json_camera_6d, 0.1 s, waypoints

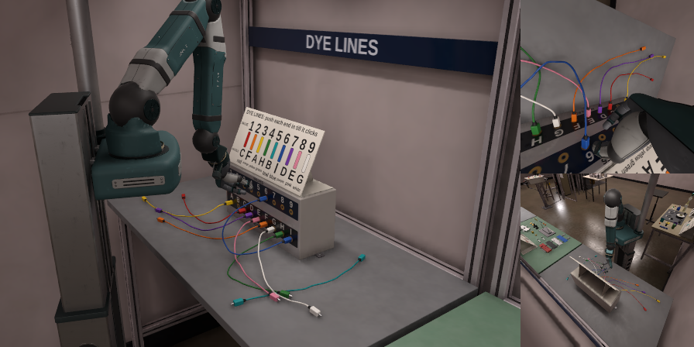R -45 50 1514, 83 43 36, -53 37 76, 15, tips 16 26 124, 16 68 125, 6 43 73. Base. Camera 737, -1 -94 -34
{"arm": {"position": [-0.045, 0.050, 1.514], "rotation": [-0.194, 0.822, -0.536, -0.531, 0.372, 0.762], "gripper": 0.015, "thumb": [0.016, 0.026, 0.124], "index": [0.016, 0.068, 0.125], "middle": [0.006, 0.043, 0.073]}, "base": [0.000, 0.000, 0.000]}

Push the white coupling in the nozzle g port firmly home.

{"arm": {"position": [-0.045, 0.028, 1.507], "rotation": [-0.204, 0.821, -0.533, -0.521, 0.370, 0.769], "gripper": 0.014, "thumb": [0.016, 0.026, 0.124], "index": [0.016, 0.067, 0.125], "middle": [0.006, 0.043, 0.074]}, "base": [0.000, 0.000, 0.001]}
